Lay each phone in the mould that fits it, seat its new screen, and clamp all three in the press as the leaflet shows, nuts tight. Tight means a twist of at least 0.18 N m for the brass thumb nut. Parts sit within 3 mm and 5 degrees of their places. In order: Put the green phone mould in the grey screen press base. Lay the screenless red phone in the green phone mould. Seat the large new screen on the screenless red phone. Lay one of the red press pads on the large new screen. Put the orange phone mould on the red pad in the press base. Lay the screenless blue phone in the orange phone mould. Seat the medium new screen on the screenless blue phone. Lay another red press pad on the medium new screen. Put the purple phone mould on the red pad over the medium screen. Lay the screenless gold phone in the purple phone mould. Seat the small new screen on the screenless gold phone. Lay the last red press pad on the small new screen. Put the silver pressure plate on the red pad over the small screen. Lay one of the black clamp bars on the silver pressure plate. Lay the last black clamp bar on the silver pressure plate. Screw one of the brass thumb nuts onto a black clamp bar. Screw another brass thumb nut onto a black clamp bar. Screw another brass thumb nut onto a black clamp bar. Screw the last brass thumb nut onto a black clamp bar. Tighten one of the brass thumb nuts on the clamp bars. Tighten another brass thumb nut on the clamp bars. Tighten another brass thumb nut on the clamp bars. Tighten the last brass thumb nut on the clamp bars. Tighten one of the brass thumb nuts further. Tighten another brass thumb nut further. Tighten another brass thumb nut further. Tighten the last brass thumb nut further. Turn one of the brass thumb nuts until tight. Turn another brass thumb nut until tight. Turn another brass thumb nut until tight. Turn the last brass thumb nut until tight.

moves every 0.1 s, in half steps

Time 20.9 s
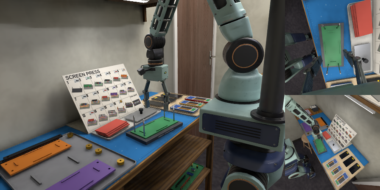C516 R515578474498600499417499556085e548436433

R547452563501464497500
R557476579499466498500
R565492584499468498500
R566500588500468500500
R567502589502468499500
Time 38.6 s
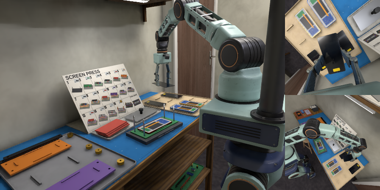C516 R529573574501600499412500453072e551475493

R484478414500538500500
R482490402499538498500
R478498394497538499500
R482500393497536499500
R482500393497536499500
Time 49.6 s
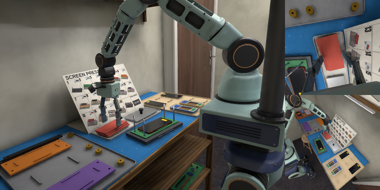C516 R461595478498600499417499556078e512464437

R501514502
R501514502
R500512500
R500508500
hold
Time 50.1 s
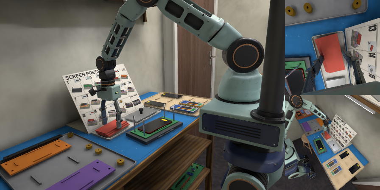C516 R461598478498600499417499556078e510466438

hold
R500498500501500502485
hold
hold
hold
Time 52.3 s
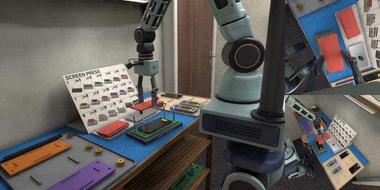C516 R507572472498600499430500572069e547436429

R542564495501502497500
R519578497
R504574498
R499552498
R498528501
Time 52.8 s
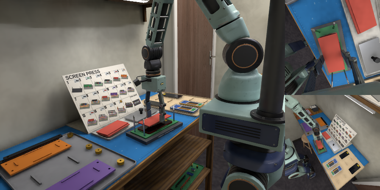C516 R513589471500600499431501572069e536442435

R500512500
R500508500
R500504500
hold
hold
hold
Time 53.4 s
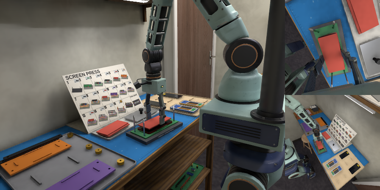C516 R513591471499600499431500572069e535443437

hold
R498506501
R498512501
R498512501
R500508500
R500504500
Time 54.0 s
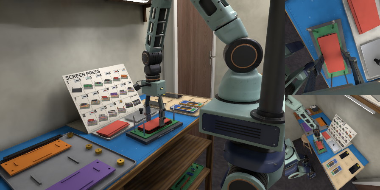C516 R512594471499600499431500572069e533445438

hold
hold
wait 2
R500498500500498500500
R500496500500496500500
R501498502
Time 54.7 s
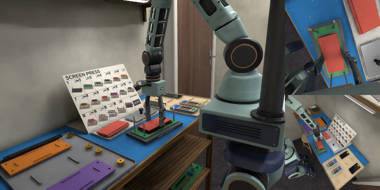C516 R512594471499600499430500571069e534445438

hold
hold
R500502500
hold
R500502500500500500514
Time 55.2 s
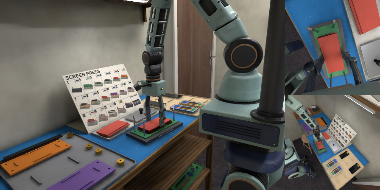C516 R513594472499600499430500571069e533445439

R500500500500500500509
hold
hold
hold
hold
R500486500
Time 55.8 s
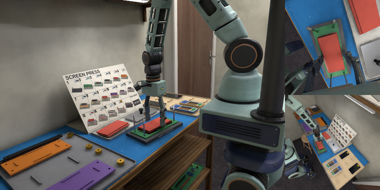C516 R513594472499600499430500571078e533445439

R500470500500500500463
R500442500
R493422499500498500500
R470414497
R443422497500498500500
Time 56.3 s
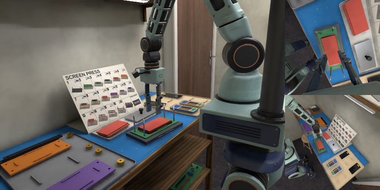C516 R510578471498600499429499570041e544437430

R416448497
R399476495499498498500
R395494492
R405500489500498500500
R433500491
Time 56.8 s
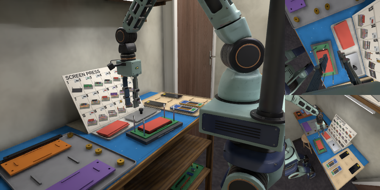C516 R485570470500600499428501569041e535442427

R458498496
R481498498
hold
hold
hold
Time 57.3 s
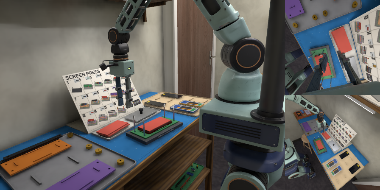C516 R480570469499600499428500569041e532444427

hold
B500504500
R500500500500498500500 B500512500
B500520500
B500526500
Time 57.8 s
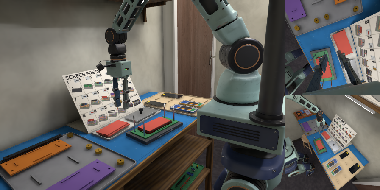C516 R476570464499600499427500568041e529444423

B499530500
B499531500
R500500500 B499530500
B500526500
B500521500
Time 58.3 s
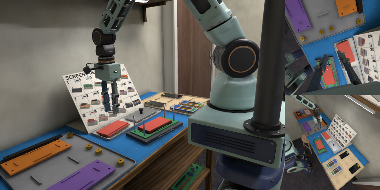C516 R467570452499600499427500568041e520444411

B500514500
B500506500
hold
hold
R489500496 B500501500
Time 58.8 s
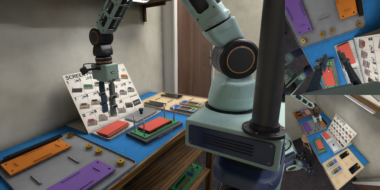C516 R465570450499600499427500568041e518444408

R475500490
R453500481
R434500475500498500500
R417502468
R408504463500498500500
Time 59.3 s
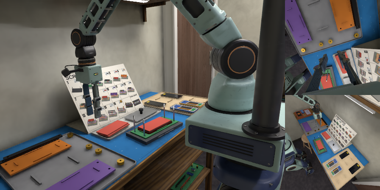C516 R448570443500600499426500568041e510449405

R406504464
R406502464501498502500
R406500464
R406500464499498503500
R404500465
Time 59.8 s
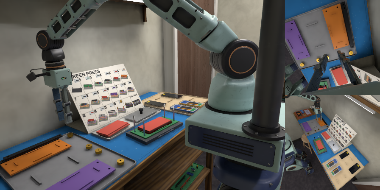C516 R423571434500600499425501566041e496462402

R404504465501498502500
R407520466501498502500
R412540468499496503500
R433566478
R453584488499498503500
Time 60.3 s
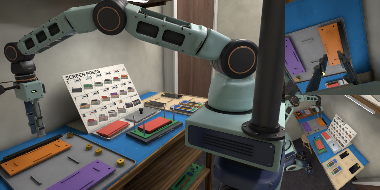C516 R401581426500600499424501565041e482486403

R474586493
R487576497499498503500
R497552499
R502528499
R502514499
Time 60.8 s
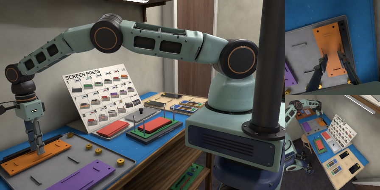C516 R399596425499600498423501564041e479498404

R500508500
hold
R500500500
hold
hold
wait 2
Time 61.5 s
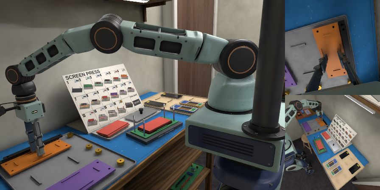C516 R399597425499600498423500564041e478498404

R499498498
R499500498
R499506498
R500510500
R500510500
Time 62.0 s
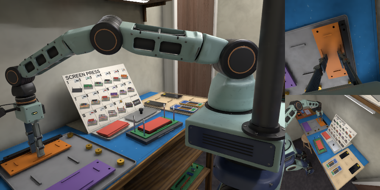C516 R399598424499600498423500564041e478499404

R500508500
R498508501
R500500500
hold
hold
hold
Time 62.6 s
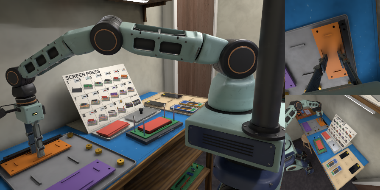C516 R399598424499600498423500564041e478499404

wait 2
R504500498
R508502494
R513500489
R513500487
R514500488
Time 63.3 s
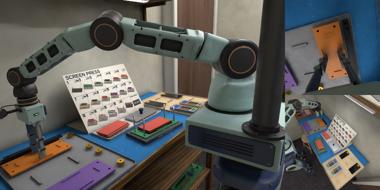C516 R401598423499600498423500564041e479495402

R513500491
R508502494
R501500497
R499494498
R499488498500500500540
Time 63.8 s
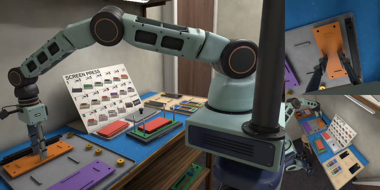C516 R403598421499600498423500564041e480493401

R500484500500500500540
R501486502500500500540
R500492500500500500540
R500496500500500500540
R500498500500500500540
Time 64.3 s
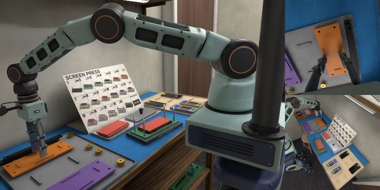C516 R403595421499600498423500564049e480491401

R500500500500500500540
R500500500500500500535
hold
hold
hold
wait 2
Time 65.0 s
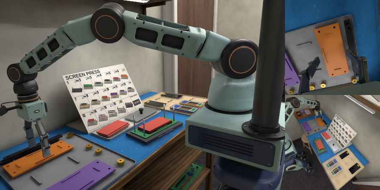C516 R403595421499600498423500564103e480491401

R497508504
R496518506
R498522505
R498520501
R500518500503500501500
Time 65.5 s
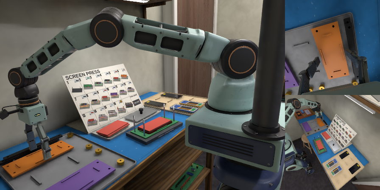C516 R402599422499600498423500564103e479494401

R500516500
R500508500500500500500
R500502500
hold
R500500500500500500477
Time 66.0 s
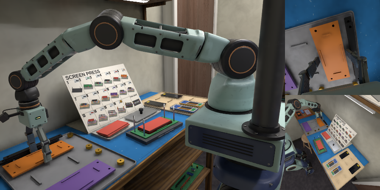C516 R402601422499600499423500564103e479495401

R500500500
hold
hold
hold
hold
R500490500
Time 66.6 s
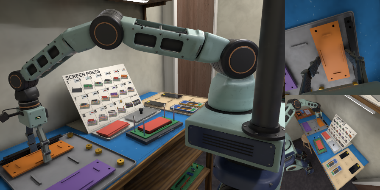C516 R402601422499600499423500564095e479495401

R500474500
R500446500
R502420504500502500500
R516406510
R533404517500502500500
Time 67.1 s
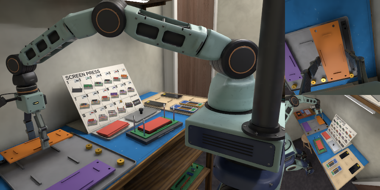C516 R404585423499600499424499565095e483485401

R556420523500504500500
R575440529
R590466537499502498500
R599482542501502497500
R603494545501504497500
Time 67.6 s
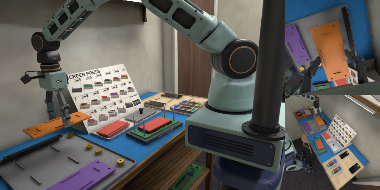C516 R422572430498600499425499566095e497461401

R600498544
R596500544
R596498544499502498500
R596500544
R598502545501502497500
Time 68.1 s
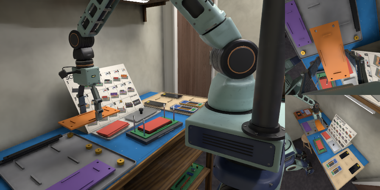C516 R451572443498600499427499568095e511448405

R600502544501502497500
R598500540499502498500
R598498540499504498500
R598498540
R595500542
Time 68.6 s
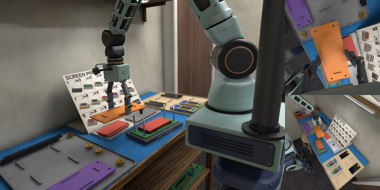C516 R478572455498600499428500570095e524440411

R596500544502502499500
R598500543
R595498542499502498500
R598498543499504498500
R597498545
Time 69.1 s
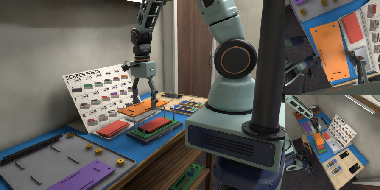C516 R504572466498600499430500571095e535436416

R589502540
R580510534501502497500
R551514521
R524516508
R506512504
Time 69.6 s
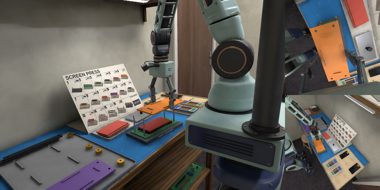C516 R522575474499600499431500572095e539436420

R501508502500500500500
hold
R502500499
hold
hold
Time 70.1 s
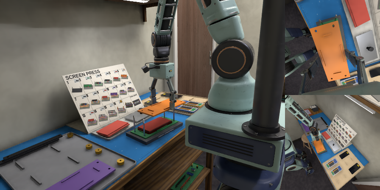C516 R522576474499600499431500572095e538436421

hold
R490500498
R479500495
R470502490
R466504490
R469504491
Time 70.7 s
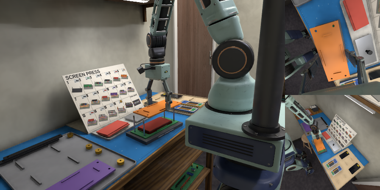C516 R516576472499600499431500572095e536437421

R477502494
R489500496
hold
hold
hold
R497500499
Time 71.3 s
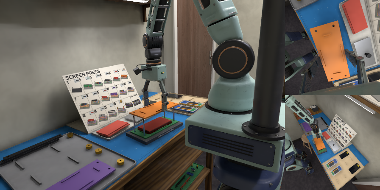C516 R513577471499600499431500572095e534437420

R497502499
R500506500
R500510500
R500510500
R500508500
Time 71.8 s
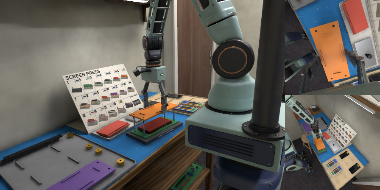C516 R513579471499600499431500572095e533438421

R502508499
R502508499
hold
hold
hold
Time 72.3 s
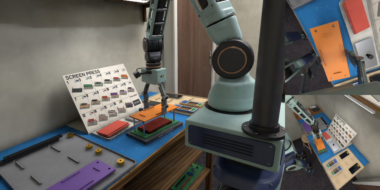C516 R513580471499600499431500572095e532439422

R499510498
R499524498
R502540499
R501548497
R501544497
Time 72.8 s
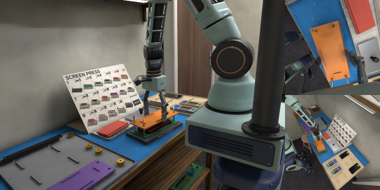C516 R513589471498600500431499572095e527442427

R502534499
R502524499
R502514499
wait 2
R502500499
hold
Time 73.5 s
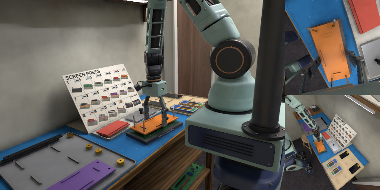C516 R513594471499600499431499572095e524446432

R502500499500500500514
R502500499500500500509
R500500500
hold
hold
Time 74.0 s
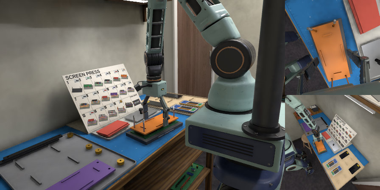C516 R513594471498600499431500572109e525446432

hold
hold
hold
R500488500
R500470500500498500476
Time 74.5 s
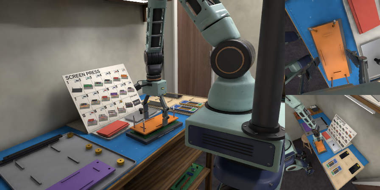C516 R513593471498600499431500572105e525445431

R500446500500486500500
R501428502500472500500
R506428508500466500500
R515438517499464498500
R525452532499462498500
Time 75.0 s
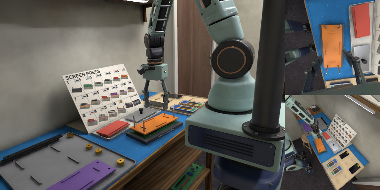C516 R515575474499600499414499550081e536437422

R532464546500462500500
R539478556500462500500
R547490566499462498500
R550498569499464498500
R549500571500464500500
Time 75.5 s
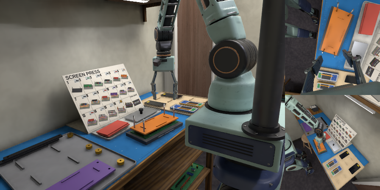C516 R526571491499600498401500517081e541437429

R549502571502462499500
R551504571502462499500
R551504571502462499500
R552502572500462500500
R549500571500464500500
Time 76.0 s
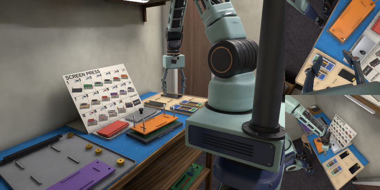C516 R539571511500600498402500481081e545442442

R549502571503464501500
R547508566503462501500
R543514559502462499500
R537524551502462499500
R532534542502462499500
